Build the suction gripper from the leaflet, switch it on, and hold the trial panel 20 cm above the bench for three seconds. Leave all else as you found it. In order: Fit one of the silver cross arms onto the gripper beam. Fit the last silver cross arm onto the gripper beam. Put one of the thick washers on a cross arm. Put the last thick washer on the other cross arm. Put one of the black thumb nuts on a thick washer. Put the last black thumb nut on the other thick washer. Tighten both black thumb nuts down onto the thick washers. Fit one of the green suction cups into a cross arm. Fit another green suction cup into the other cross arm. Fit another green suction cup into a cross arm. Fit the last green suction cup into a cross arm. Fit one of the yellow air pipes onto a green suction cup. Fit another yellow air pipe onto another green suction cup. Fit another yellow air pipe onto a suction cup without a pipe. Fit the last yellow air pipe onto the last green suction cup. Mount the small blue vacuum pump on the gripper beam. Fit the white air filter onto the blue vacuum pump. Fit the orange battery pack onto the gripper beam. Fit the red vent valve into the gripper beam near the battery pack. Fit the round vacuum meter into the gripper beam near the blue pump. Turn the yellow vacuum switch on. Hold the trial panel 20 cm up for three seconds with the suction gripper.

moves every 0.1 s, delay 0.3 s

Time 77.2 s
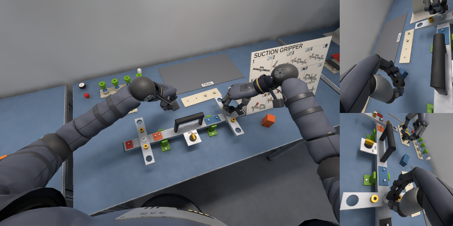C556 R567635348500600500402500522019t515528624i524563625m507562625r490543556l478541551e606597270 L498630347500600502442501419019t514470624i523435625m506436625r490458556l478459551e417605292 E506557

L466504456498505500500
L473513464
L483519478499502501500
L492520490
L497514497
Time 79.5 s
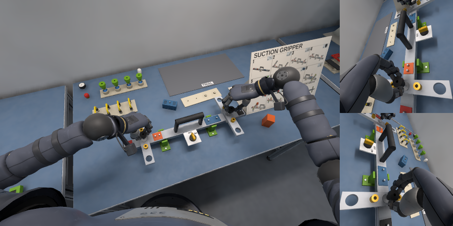C556 R567636348496600502402495522019t515528624i524563625m507562625r490543556l478541551e606598269 L475636319501600501433502426019t514470624i523435625m506436625r490458556l478458551e385596267 E506557

hold
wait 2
Rt501514496i498491498m499495498 L499500499
R500501500
R500502500 L498501499
R500503500 L499503499
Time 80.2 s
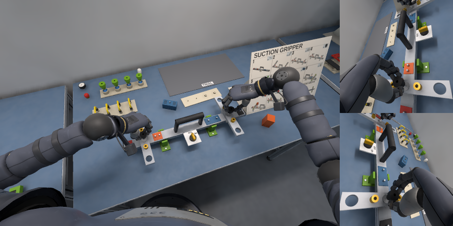C556 R567636348496600502402495522019t515528624i524563625m507562625r490543556l478541551e606599269 L475636319501600501433502426019t514470624i523435625m506436625r490458556l478458551e385596266 E506557

R500503500 L499504500
R500503500 L500504500
R500503500 L500504500
R500504500 L500504500
L500503500
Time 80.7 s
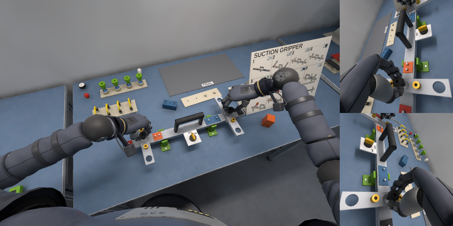C556 R567637348496600502402495521019t515529624i524563626m506562625r490543556l478541551e606599269 L474637318501600501433502426019t514470624i523435625m506436625r490458556l478458551e384596266 E506557

R500501500
Rt502515496i499490497m500494497
Rt502514496i499491497
Rm500495498
R500499499500506500500 L500499499500506500500
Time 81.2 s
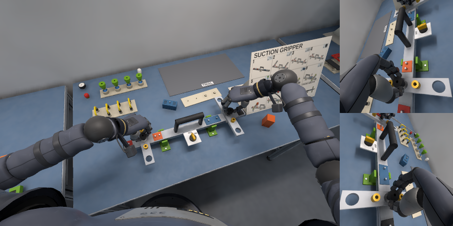C556 R567639348496600502402495522019t515529624i524563626m506561625r490543556l478541551e605599269 L474639318501600501433502426019t514470624i523436625m506436625r490458556l478458551e385597265 E506557

R500500499500517500500 L500500499500517500500
R501500499500531500500t502516496m500494498 L500500499500529500500
R501500499500542500500t503515496m500495498 L500500500500540500500
R500500499500548500500t503517495i498490497m500493497e499517466 L500500500500546500500e494469535
R500500499501551500500t504519494i498489497m500492496 L499500501499549500500e501474538
R500500499501553500500t505521493i498488496m499491496 L498500501499550500500
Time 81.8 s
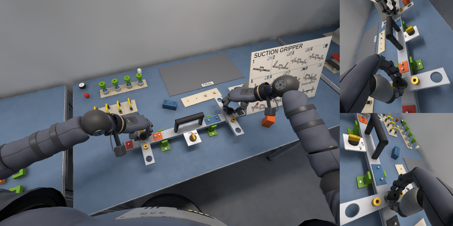C556 R567639348497600503414496552018t514529624i524563626m506562625r490543556l478541551e607601263 L474639318501600501413501450019t514470624i523436625m506436625r490458556l478458551e382591269 E506557

R499500499500555500500e461530486 L499500501500552500500
R499500499500557500500 L499501500500555500500
R499500499500559499500i497488496 L499501500499556500500
R499500499499559499500 L499500500499556500500
R498500499499559499500e456505529 L500500500500556500500
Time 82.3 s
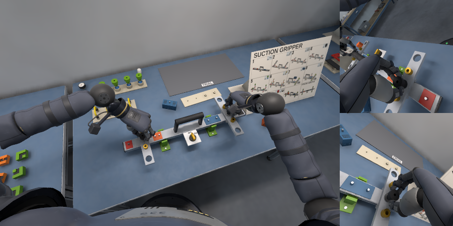C556 R567639348500600505493495600018t514529624i525563626m506561625r490543556l478541551e598613250 L474639319501600500408501538019t515470624i523436625m506436624r490458556l478458551e385583287 E506557

R498500499499557499500t503515495i498491497m500494497e471495537 L500500500500554501500t502485496i499508498m500506498r500499500
R499500500499547499500t501505499i500497499m500498499 L501500500500544501500t501495499i500503499m500502499r500499500
R499499499499532499500t500499500i500501500m500501500 L501500500500529501500t500501500i500499500m500499500r500501500e520490519
R499499499499506499500t500499500i500503500m500503500 L500500500500504500500t499502500i500498500m500498500r500501500e502487509
R499500499499481499500t500498500i500503500m500503500 L500500500500481500500t499503500i500497500m500497500e486493496
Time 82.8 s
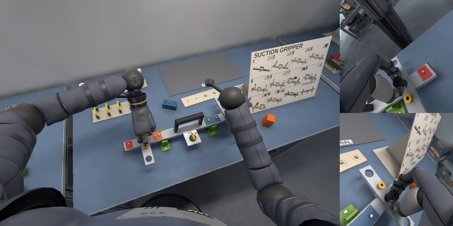C557 R568639348504600502583496556018t514529624i524563626m505561624r490543556l478541551e573620259 L474639319500600498483502599020t514470624i523435625m506436625r490457556l478458551e405585305 E506557

R500500500498460502500t500496500i500504500m500504500e539500480 L500500499501460500500t500504500i500496500m500496500
R500500501497447504500t501493500i500508500m500508501r500498504l500499503 L501500498502446500500t500506500i500494500m500493500r500500503l500500503e461506468
R500499501498441504500t501495500m501508500r500499503 L500499499501440500500t501505500m500495500r500501504l500501503
R500500500499440502500i499504499m501505500r500498506l501498506 L499499500501439500500r500501507l501502506
R500499500500442501500i499500500r500499504l501499503 L499499500501441499500
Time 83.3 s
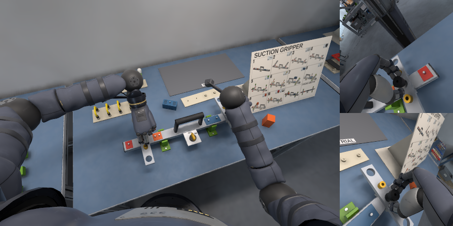C557 R567639348502600500568498573027t514525624i524568626m505566625r490543556l478541551e575619260 L474639319500600499460500592029t514475624i524431626m506431625r490458556l478458551e404581306 E506557

R501499500501444501500 L500499500500443499500r500501504l500500503
R501499500501446502500r500500502l500500502 L501499500500445499500t500501500m500500501r500500502l500500502e477500465
R502499500500447502500r500500502 L502499499501446499500r500500502e488518459
R502499501500448501500r500500502 L501499499501448499500e499534455
R501499501500449501500r500500502l500500502 L500499500501448499500l500500501
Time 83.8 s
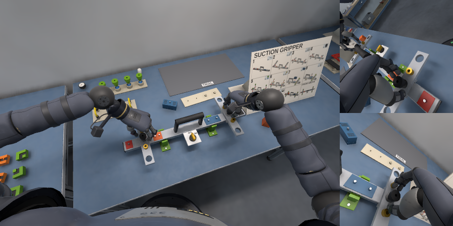C556 R567639348501600500469501595037t515521624i523573626m506572625r490540562l479539556e602609253 L474639319499600499400499509037t515479624i524427626m506427625r490460564l478460558e384581287 E506557

R500499501500448501500r500500502 L499500501501447500500e517539467
R500500501500445501500 L500499502501444500500
R500500501500442501500 L500499502501441500500
R500499500500440501500 L500499502501439501500
R499499500499442500500t500504501i500494500m500496501 L500499500501441501500t500495500i500506500m500506500
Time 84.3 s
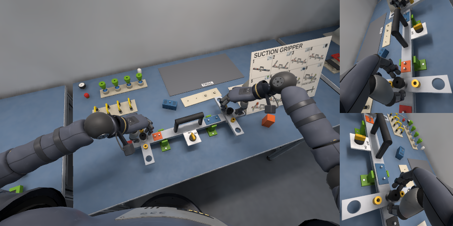C556 R567639348501600500404501530037t515521624i523573626m506572625r490540566l478539559e610597266 L474639319500600499435499424037t515479624i524427626m506427626r490460566l478460559e385595268 E506557

R500499500499453499500t500511501i500488500m500489501 L500499499501451501500t500488500i500513500m500512500
R500499500499469499500t500512500i500491500m500489500 L500499498501468501500
R501499499499496500500t500506499i500494499m500494499 L500500499500495501500t501497499i500501499m500501499
R500499500500521500500t501505498 L500500499500521501500t502492497i499500498m500502497r500500498l501500498e473488504
R500500500500542499500t501513496i499493498m500493497r500500498l501500498 L499500500500542500500t502484494i499505497m500507495r500500497
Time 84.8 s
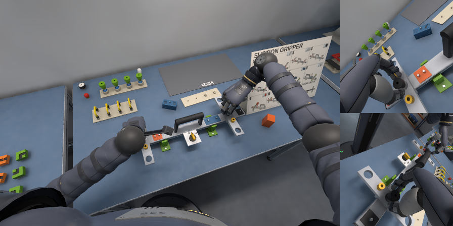C557 R567639348500600500421500439023t515527625i523565626m506566626r490540566l478539559e597587289 L474639319501600500526500404023t514474625i524436626m506435626r490460566l478460559e413619257 E506557

R500500500500555499500t503521494i498489497m499489496r500500497 L499500500500554500500t501482494i499507497r500500497l501500497
R500499500500560500500t503522493i498488496m499489495r500500497l501500497 L500499500500560500500t500482495i499508498m500509497r500500497
R501499500500560501500t504522493r500500497 L500499500500560499500i499508498r500500497l501500498
R501499500500557501500m500489495r500500497l501500498 L500499500500556498500t499483495r500500497l500500498
R500499500501553500500r500500497l500500498e504519461 L499499501500552498500r500500497l500500498
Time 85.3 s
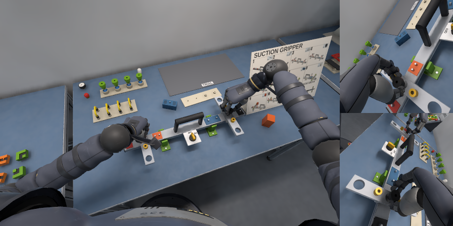C556 R567639348501600500400501493019t514529624i524563626m506564626r490540564l479539558e603592280 L474639319499600500468499405020t516470623i524436624m506436624r490460563l479460557e399611260 E506557

R500499500501550500500i498488496r500500497l500500498e492524467 L499499501500550499500
R500499501501549501500 L499500501500549499500r500499497l500499498
R500499501500550500500r500501497l500501498e480523481 L499500501499550499500
R500499500500555500500 L500500501499554500500
R500499500500559500500 L500500501499559499500r500499499l500499498
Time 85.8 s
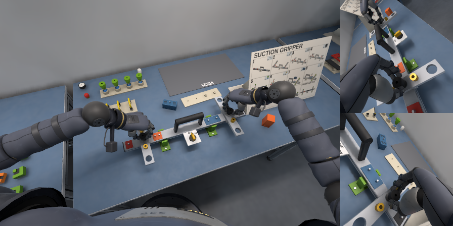C556 R567639348500600500439500579018t514530624i524563625m506564625r490540559l479539554e608603258 L474639318499600500403499475019t515471624i524437624m506436624r490460559l479460554e382588274 E506557

R500499500500561499500r499501499l500501499 L500500500499561499500
R500500500500561499500 L501501500500562500500
R500500500500561499500e445512525 L501500499500562500500r499499499
R500499500499557499500t502514496i498492498m500493498 L501500499499558500500t500489497i499505499m500506498
R500499500499546499500t500503499i500498499m500499499 L502500500499546501500t500497500i500501500m500501500r500500501e531491528
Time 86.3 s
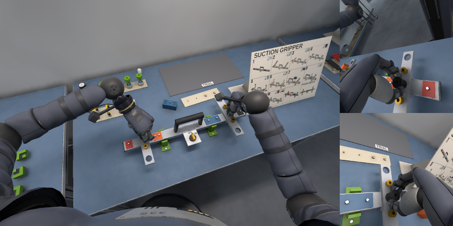C556 R567639348499600500537500593018t515530624i525563625m506563625r490541557l478541552e590616253 L474639319500600500428500570019t515470624i524437624m506436624r490458557l478459551e393588292 E506557

R500499500500528499500t500499500i500501500m500501500 L502500500500529501500t500501500i500499500m500499500r501501501e517481524
R500499499500502499500t500498500i500503500m500503500 L501500499500502500500t500502500i500497500m500497500e500484511
R500499499499477500500t501497500i500504500m500504500 L502500499500477500500t499503500i500497500m500496500e485494494
R500500499499457500500t501496500i500506500m500505500r500499501l500499501e542499478 L502500499500457500500t499505500i500494500m500494500r500500501l500500501
R500500499500445500500t500494500i499508500m500506500r500500503l501498503 L501500499500445500500t499505500r500502503l501502503e463506468
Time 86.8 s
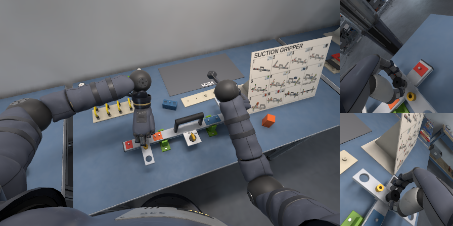C557 R567639348500600501591500541022t514527624i525564626m506565625r490542557l478541552e567619264 L474639319500600500498500600023t516473624i524436625m506435625r490458557l478458551e409584307 E506557

R500500499500440500500t500496500i499505500r500499503l501498503 L499500499500440500500i500495500m500496500r499501506l501502505
R499500499500439501500r500499507l501499505 L499499500500440499500r499501504l500501503
R499500499501441501500 L499499501500442499500i500498501l500500502
R500500500501444501500m501501500 L500499501500444499500r500500502l500500502
R501500500500446501500r500500502l500500502 L501499500501446499500e480508461
